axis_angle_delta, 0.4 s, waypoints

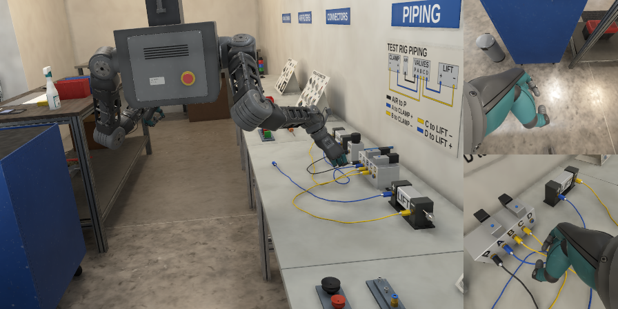R 38 -589 888, 52 -27 -81, -82 -43 -38, 13, tips 17 27 107, 17 67 108, 6 43 74, -10 40 66. L 507 195 990, 53 -27 -80, 28 -84 47, 13, tips 17 -27 106, 17 -67 108, 6 -44 74, -10 -41 66. Base. Camera -1489 -251 1447, 95 5 -31, 2 -100 -9

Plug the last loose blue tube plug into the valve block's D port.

right position: 6.1 6.5 0.8; rotation: -0.25 0.15 0.96 26.0; gripper: 1.3; thumb: 0.0 0.0 0.0; index: 0.0 0.0 0.0; middle: 0.0 0.0 0.0; ring: 0.0 0.0 0.0
left position: 0.0 0.0 0.0; gripper: 1.3; thumb: 0.0 0.0 0.0; index: 0.1 0.0 0.0; middle: 0.0 0.0 0.0; ring: 0.0 0.0 0.0
base: 0.0 0.0 0.0
